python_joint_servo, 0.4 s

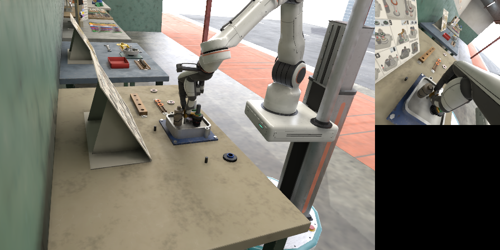R joints -32 16 108 -63 88 99, 529 135 101, -2 -3 -100, 24 -97 2, 4, tips 22 48 176, 23 82 178, 10 64 89, -15 61 79, -31 59 73. Torso joints 463. Base. Camera 723 1122 534, -18 -87 -45, -98 16 9
arm.servo_j([-0.564, 0.284, 1.893, -1.102, 1.539, 1.725])
arm.gripper.move(0.004)
arm.move_thumb(0.022, 0.048, 0.176)
arm.move_index(0.023, 0.082, 0.178)
arm.move_middle(0.010, 0.064, 0.089)
arm.move_ring(-0.015, 0.061, 0.079)
arm.move_little(-0.031, 0.059, 0.073)
torso.move(0.463)
base.move(0.000, 0.000, 0.000)

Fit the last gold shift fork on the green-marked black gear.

arm.gripper.move(0.012)
arm.move_thumb(0.022, 0.042, 0.176)
arm.move_index(0.022, 0.090, 0.178)
arm.move_middle(0.010, 0.062, 0.094)
arm.move_ring(-0.015, 0.060, 0.084)
arm.move_little(-0.031, 0.057, 0.078)
